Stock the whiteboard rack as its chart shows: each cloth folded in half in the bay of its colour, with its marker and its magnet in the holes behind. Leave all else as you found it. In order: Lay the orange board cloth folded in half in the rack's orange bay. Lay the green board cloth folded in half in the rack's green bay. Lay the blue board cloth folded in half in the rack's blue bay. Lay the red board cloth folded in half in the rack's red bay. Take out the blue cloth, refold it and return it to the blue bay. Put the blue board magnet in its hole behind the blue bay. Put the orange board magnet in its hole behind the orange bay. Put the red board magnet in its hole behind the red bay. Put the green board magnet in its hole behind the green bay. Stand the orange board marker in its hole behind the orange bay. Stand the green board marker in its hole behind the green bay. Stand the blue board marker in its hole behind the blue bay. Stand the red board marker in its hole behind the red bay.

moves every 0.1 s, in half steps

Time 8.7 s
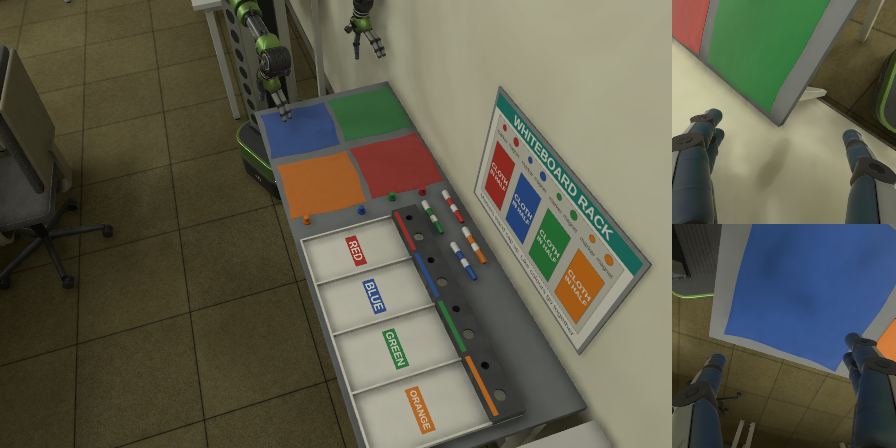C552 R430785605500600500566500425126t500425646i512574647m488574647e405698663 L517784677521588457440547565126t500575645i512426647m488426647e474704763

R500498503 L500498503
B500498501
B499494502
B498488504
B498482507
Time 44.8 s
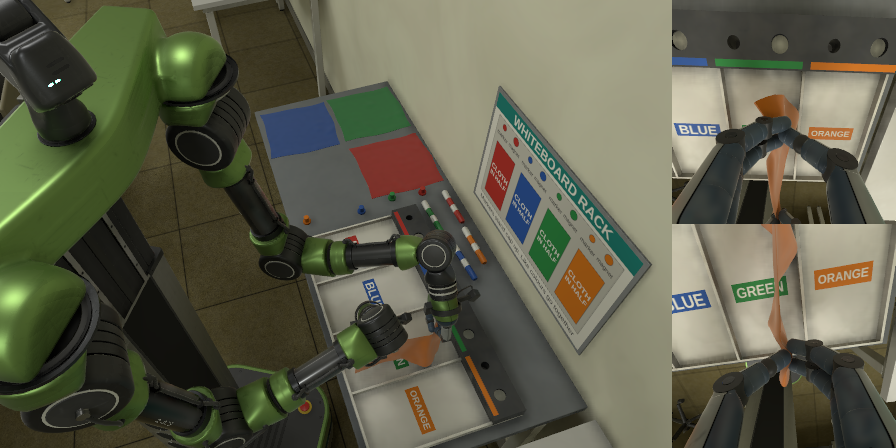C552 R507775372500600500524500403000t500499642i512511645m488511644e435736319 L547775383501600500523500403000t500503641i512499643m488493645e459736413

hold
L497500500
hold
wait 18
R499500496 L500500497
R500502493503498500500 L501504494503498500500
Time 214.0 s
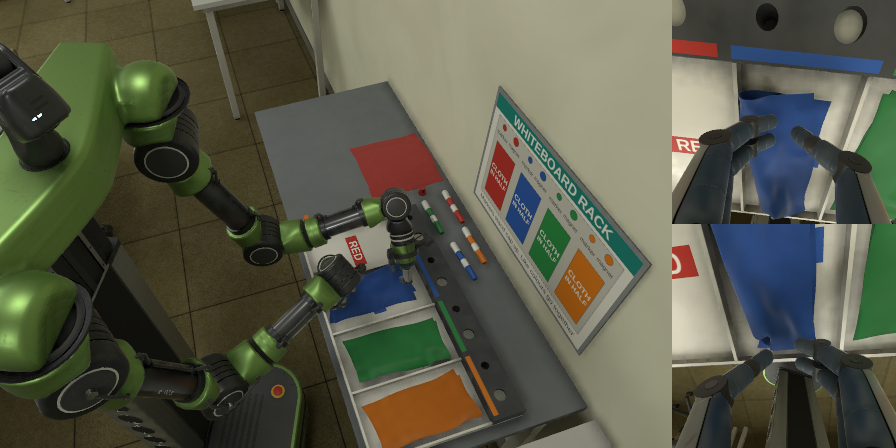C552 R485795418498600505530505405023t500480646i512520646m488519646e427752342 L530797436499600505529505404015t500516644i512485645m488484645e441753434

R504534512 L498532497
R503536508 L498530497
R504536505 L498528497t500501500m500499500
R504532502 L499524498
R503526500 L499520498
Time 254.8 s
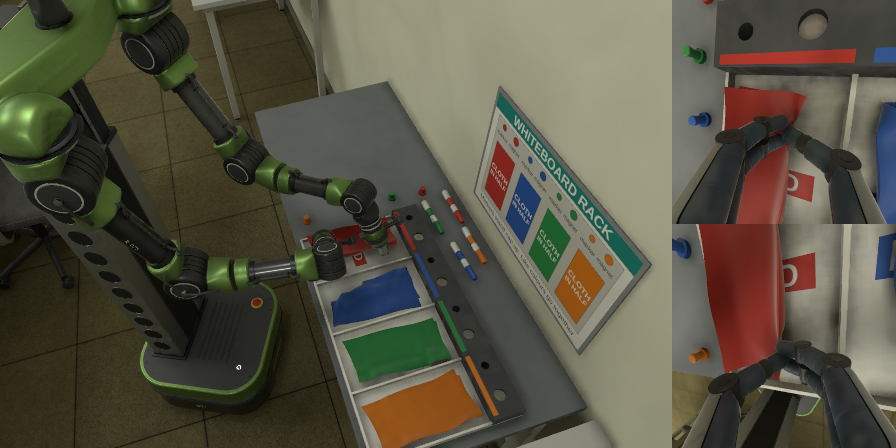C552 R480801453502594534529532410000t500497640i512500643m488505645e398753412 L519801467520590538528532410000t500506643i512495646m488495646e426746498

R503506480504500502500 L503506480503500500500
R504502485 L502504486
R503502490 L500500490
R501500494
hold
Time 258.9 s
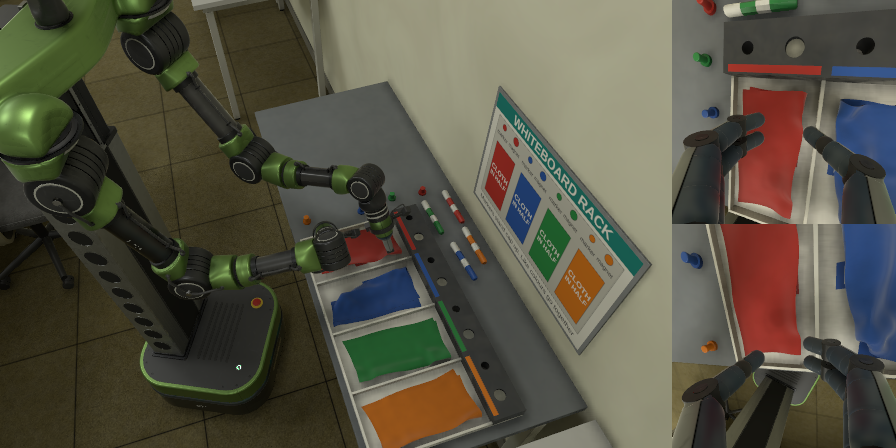C552 R482788447501596529529527408042t500470645i512529647m488529646e401752411 L521787461515594531527526407042t500530645i512471647m488471646e431743496

R496476518474498502500 L496478515472496513500
R496480522471498501500 L499482518468496514500
R496484522470498500500 L499486518466496515500
R495488524470498500500 L500490520468496514500
R494492519476498500500 L497494517474498512500
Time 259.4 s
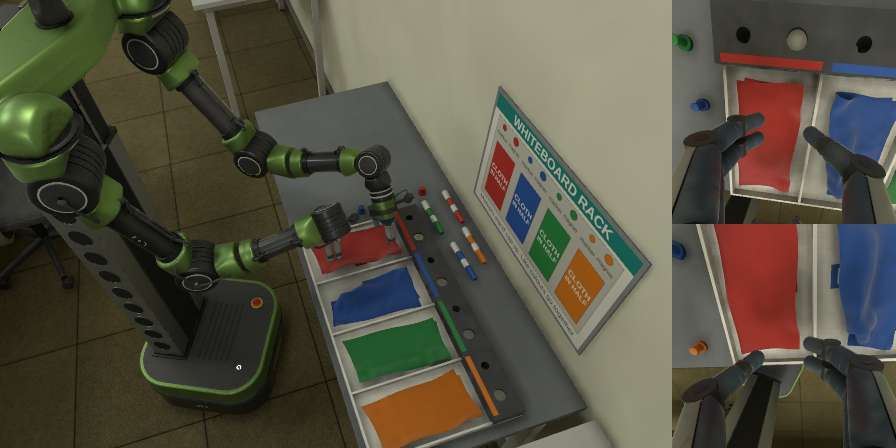C552 R482784451500600507530506405042t500470645i512529647m488529646e404751415 L521784464504600508529506404042t500530645i512471647m488471646e432743502

R495496514481500501500 L498496514479498508500
R498498507
hold
hold
hold
B500499500
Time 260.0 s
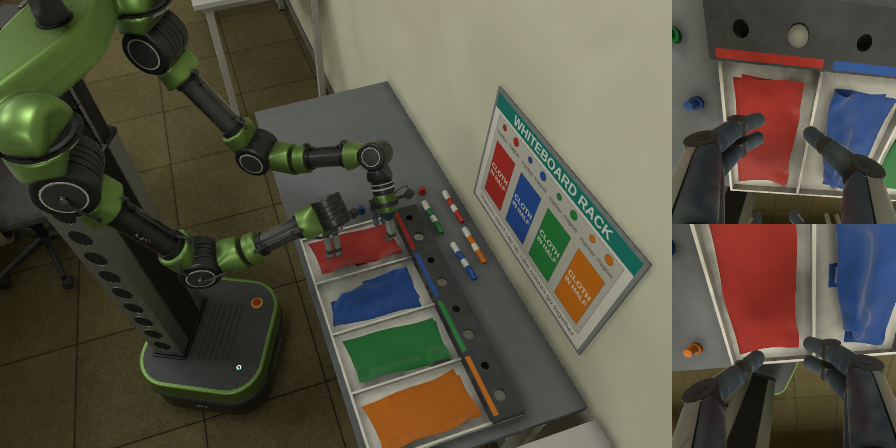C552 R481784452500600501530501405042t500470645i512529647m488529646e405750418 L520784465501600501529500404042t500530645i512471647m488471646e433744505

B504492500
B510479500
B517466500
B522456500
B524451500
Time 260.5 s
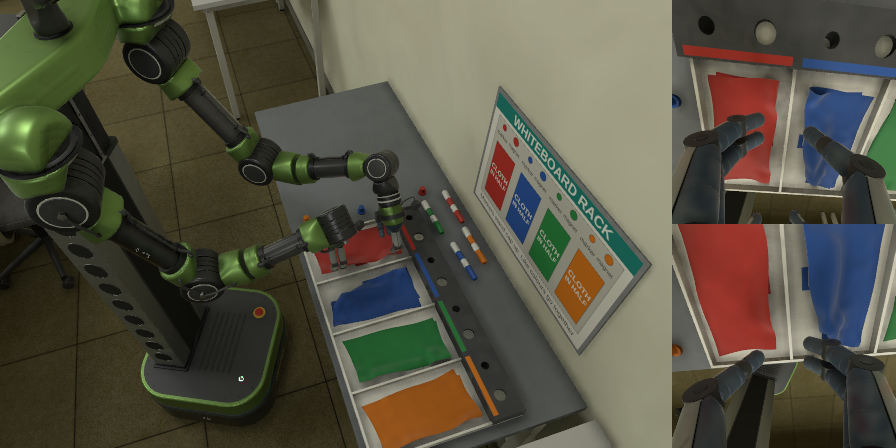C552 R485784442500600500530500405042t500470645i512529647m488529646e410750403 L524784455501600500529500404042t500530645i512471647m488471646e438743490

B523453500
B519460500
B514472500
B507486500
hold
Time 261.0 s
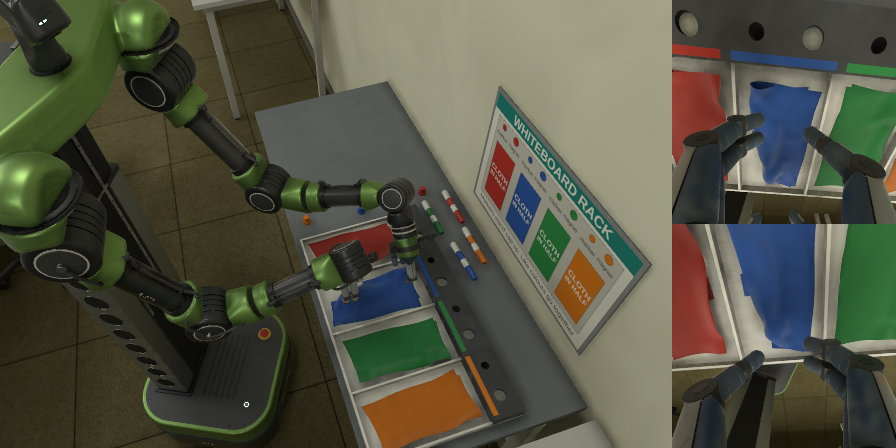C552 R492784417500600501530501405042t500470645i512529647m488529646e416750384 L531784431501600501529501404042t500530645i512471647m488471646e443744471

hold
hold
hold
hold
hold
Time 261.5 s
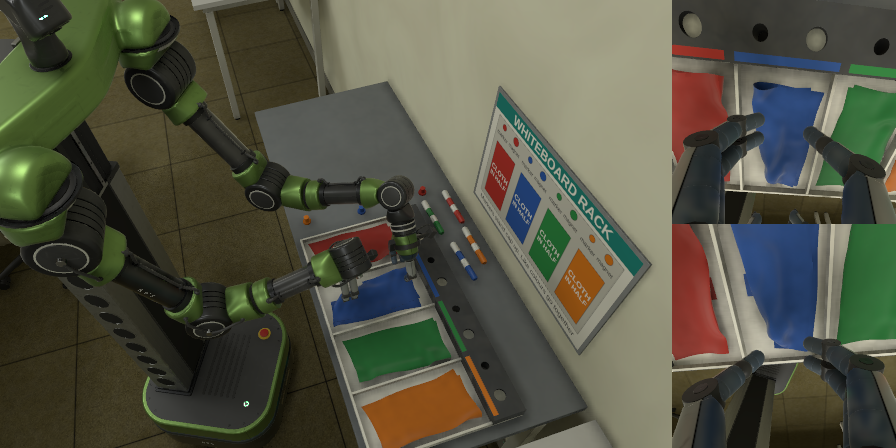C552 R492784419500600501530501405042t500470645i512529647m488529646e416750384 L531784432501600500529500404042t500530645i512471647m488471646e444744471

hold
hold
R495502504500498500500 L496502508500498500500
R495510506500494500500 L494508512500496500500
R493520508500490500500 L491516521500492500500
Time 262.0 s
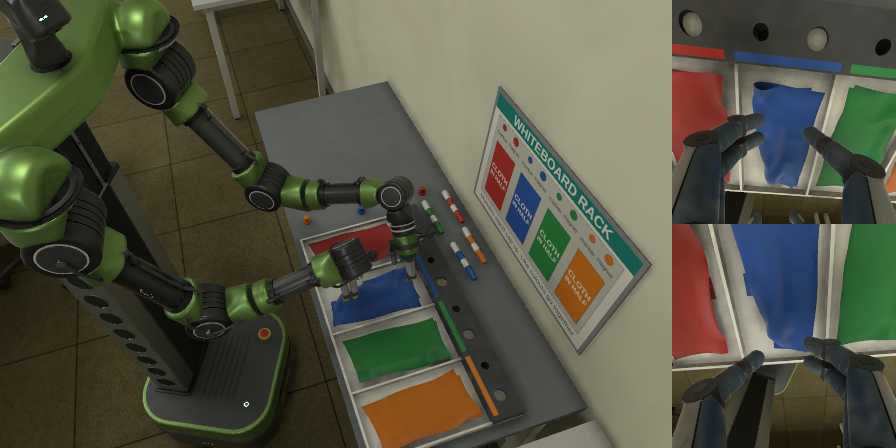C552 R492784419500600501531501405042t500470645i512529647m488529646e416750384 L531784433501600501530500405042t500530645i512471647m488471646e443744472

R491528511500488500500 L488524528500488500500
R489534513499486498500 L486532532500486500500
R489536515499486498500 L484538532500486500500
R492538513499488498500 L488540528500488500500
R494540509500490500500 L490542524500490500500
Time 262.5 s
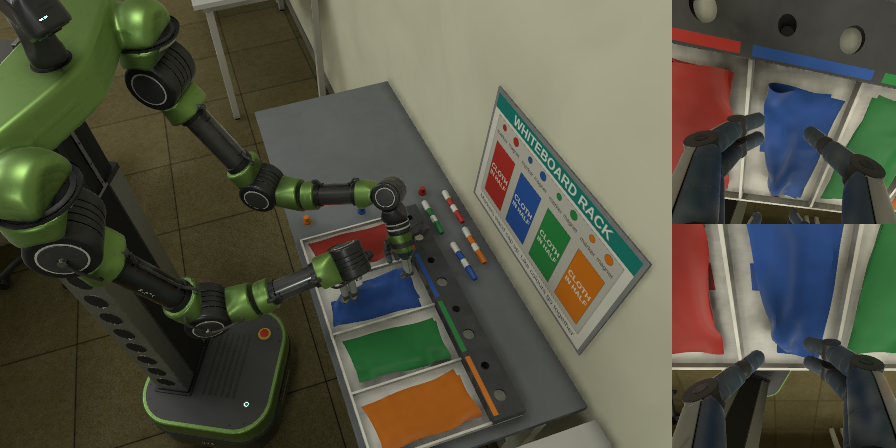C552 R490791421500600500540500408042t500470645i512529647m488529646e415751385 L528791439501600500538500408042t500530645i512471647m488471646e438747475

R496542505 L495540516
R500540503 L494540509500496500500
R498538501 L495538504
R500536500 L494538502
R497532500 L496536501
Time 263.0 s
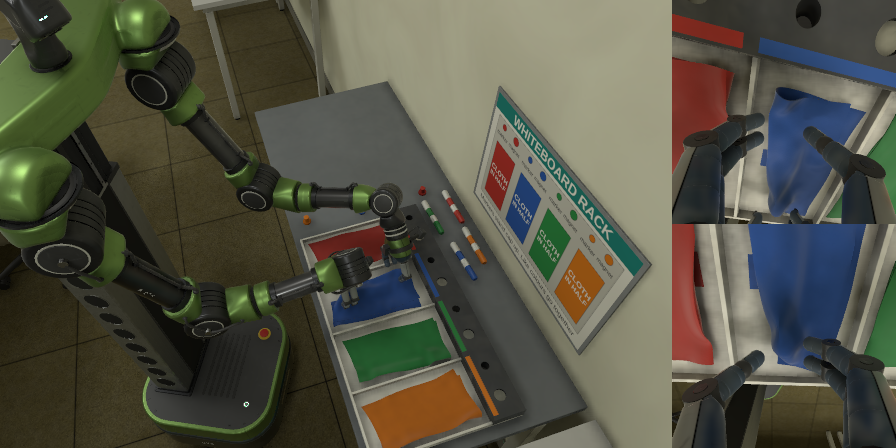C552 R490800422500600500542500409042t500470645i512529647m488529646e414751385 L528800441501600500541500409042t500530645i512471647m488471646e436748476

R497526500 L497530500
R497518500 L499522498
R497512500 L499514498
hold
L499502498
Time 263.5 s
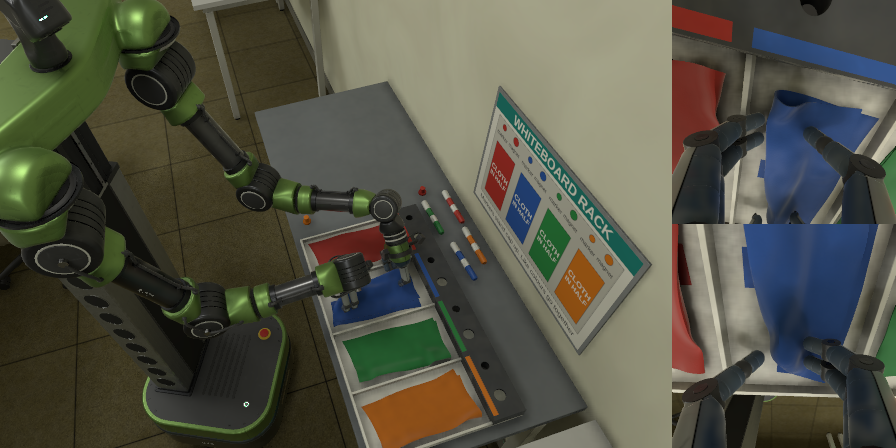C552 R490804422500600500542500409042t500470645i512529647m488529646e414751385 L528804441501600500541500409042t500530645i512471647m488471646e436748476

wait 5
R499498498 L499498498
hold
hold
Rt500508500i500492500m500492500 Lt500492500i500508500m500508500
Rt500503500i500498500m500498500 Lt500497500i500502500m500502500
Rt500512497i500491498m500491498 Lt500488497i500509498m500509498
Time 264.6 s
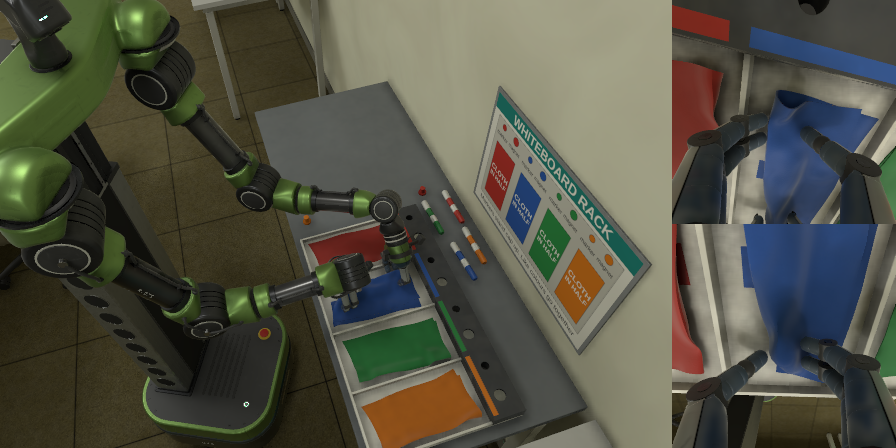C552 R490804422500600500542500409034t500474645i512525647m488525647e414751385 L528805440501600500541500409034t500526645i512475647m488475646e436748476

Rt500505500i500495500m500495500 Lt500495500i500505500m500505500
hold
Rt500502502i500497501m500497501 Lt500499501i500503501m500503501
Rt500505499i500496499m500496499 Lt500497499i500503499
Rt500517494i500487496m500487496 Lt500485495i500511497m500511497
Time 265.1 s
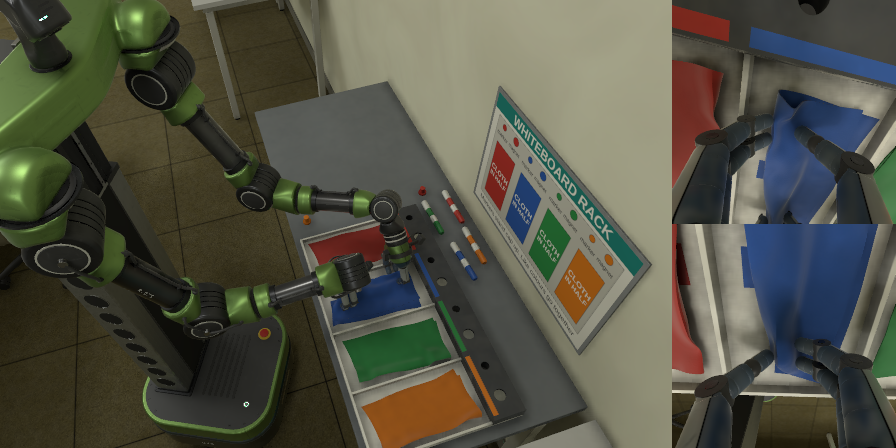C552 R490804422500600500542500409021t500481645i512519647m488519646e414751385 L528805440501600500541500409022t500520645i512481646m488480646e436748476

Rt500524489i500481493m500481493 Lt500477489i500518493m500518493
Rt500515493i500487495m500487495 Lt500480491i500516494
Rt500504499i500495499m500495499 Lt500511505i500493503m500493503
Rt500499502i500499501m500499501 Lt500516507i500490504m500490504
Rt500497503i500501502m500501502 Lt500518507i500489504m500488504
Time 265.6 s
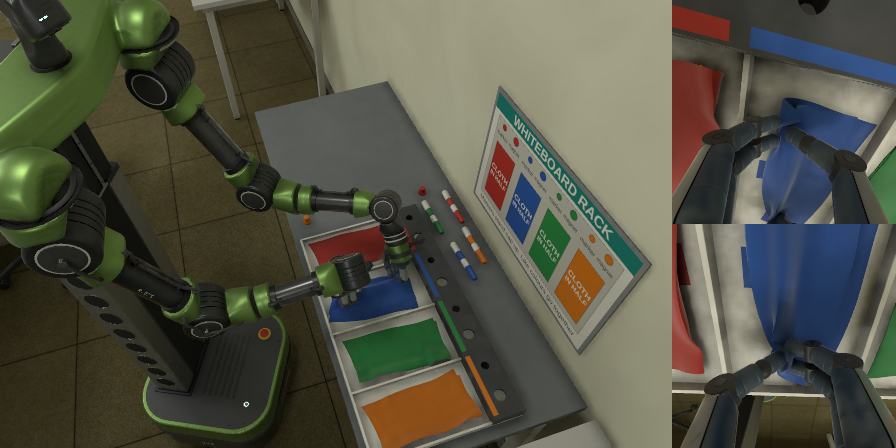C552 R490804422500600500542500409000t500494641i512509644m488509644e414751385 L528805440501600500541500409011t500514644i512485645m488486646e436748476

Rt500496502 Lt500507502i500496501m500496501
Rt500497502m500501501 Lt500500499
Rt500497502i500501501m500501501 Lt500497499i500501500
Ri500502501m500501501 Li500501500m500501500
Rt500498501 Lm500501500
Rt500501500i500499500m500499500 Lt500497500i500504500m500503500
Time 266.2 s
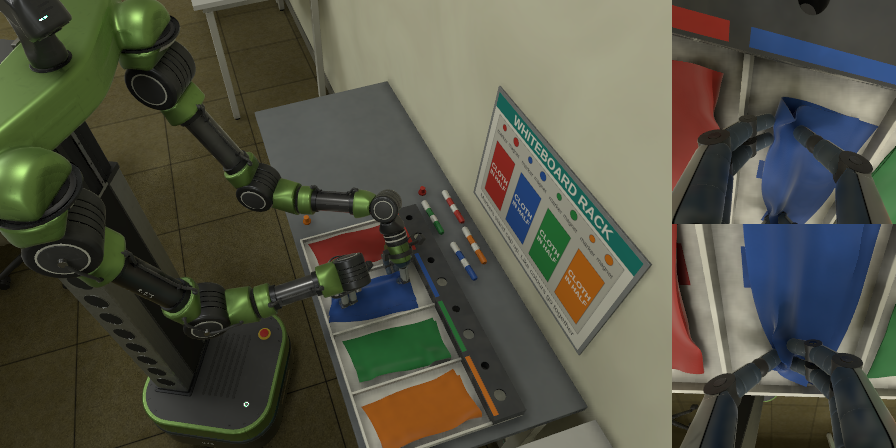C552 R490804422500600500542500409005t500489644i512512646m488511646e414751385 L528805440501600500541500409020t500519646i512482647m488482647e436748476

Rt500509496i500493497m500493497 Lt500495500i500505500m500505500
Rt500518491i500486494m500486494 Lt500495500i500505500m500505500
Rt500523486i500481491m500481490 Lt500495500i500506500m500505500
Rt500520488m500483492 Lt500495500i500506500m500505500
Lt500495500i500506500m500505500
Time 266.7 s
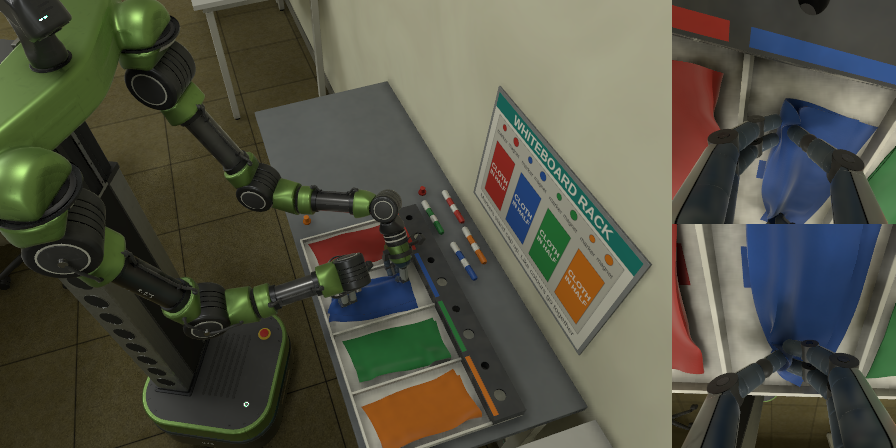C552 R490804422500600500542500409000t500495642i512507644m488507644e414751385 L528805440501600500541500409006t500512646i512490647m488489647e436748476

Rt500519489 Lt500495500i500506500m500505500
Lt500495500i500506500m500506500
Lt500495500i500506500m500506500
Lt500494499i500507499m500506499
Lt500498499m500507499
Lt500491496i500509496m500507497
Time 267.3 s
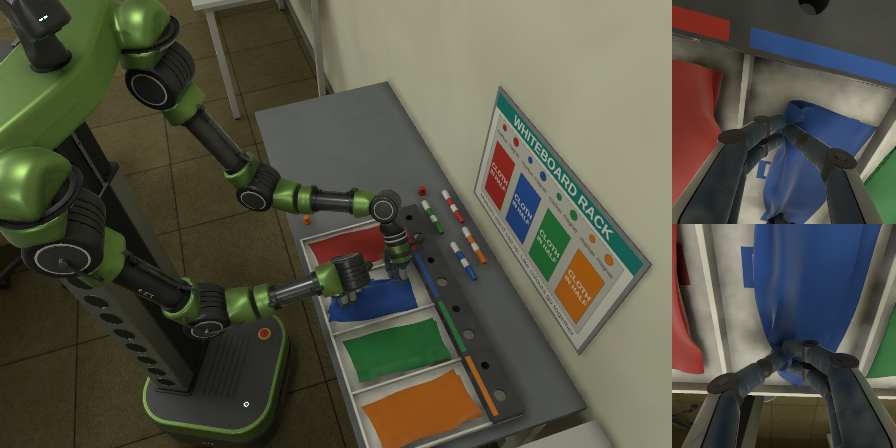C552 R490804422500600500542500409000t500495642i512507644m488507644e414751385 L528805440501600500541500409000t500509647i512494649m488493648e436748476

Lt500480490i500517492m500515493
Lt500471483i500523487m500522488
Lt500470481i500524486m500523487
hold
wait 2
R499494498 L499492498
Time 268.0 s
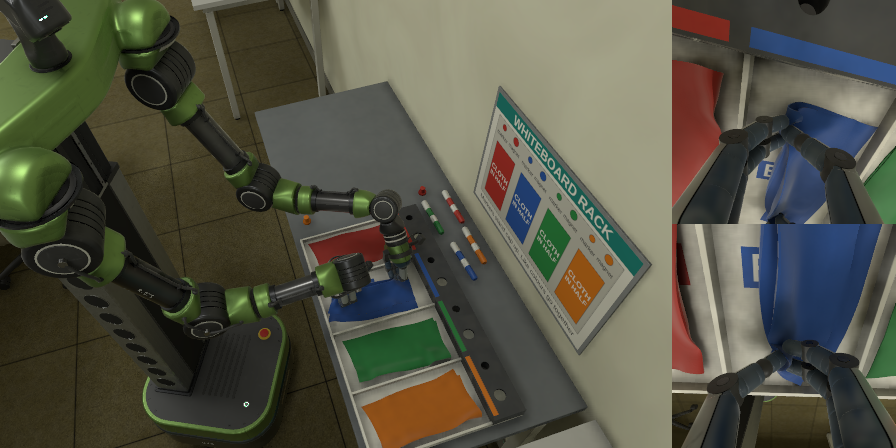C552 R490804422500600500542500409000t500495642i512507644m488507644e414751385 L528805440501600500541500409000t500506645i512497647m488496647e436748476

R498488497 L499486496500500497500
R498478494500500497500 L500476493
R500472493 L500470490502502496500
R500466493500502497500 L501464492502502496500
R501466492500502497500 L503462490502502496500
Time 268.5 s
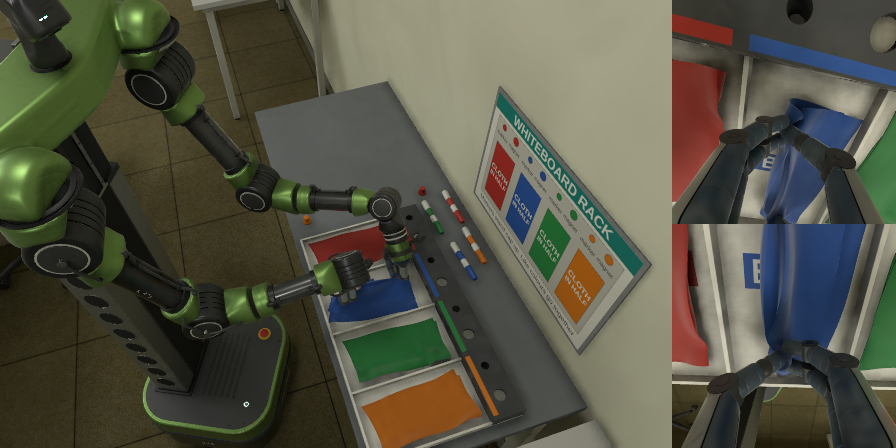C552 R490799421501600501542500409000t500495642i512507644m488507644e413751384 L528799439503600501540500409000t500506645i512497647m488496647e436748475

R500464490 L500460490502502496500
R497464490502502499500 L499460488502502496500
R499464491502502499500 L499462488504502495500
R499466491 L500464490
R500472493500502497500 L501470492502502496500
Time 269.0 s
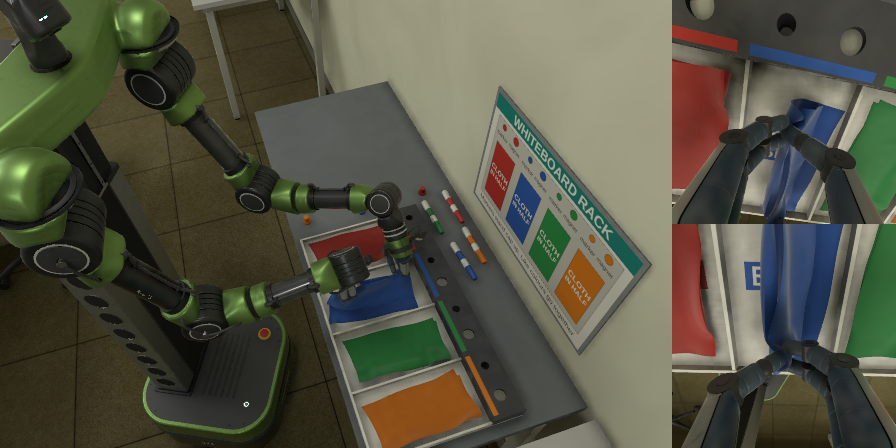C552 R491792419502600501540500409000t500495642i512507644m488507644e413751384 L529792437506600503539500408000t500506645i512497647m488496647e436748474

R501478494 L502476493
L499486496
hold
hold
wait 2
R497488500e503488500 L500488500e502488499
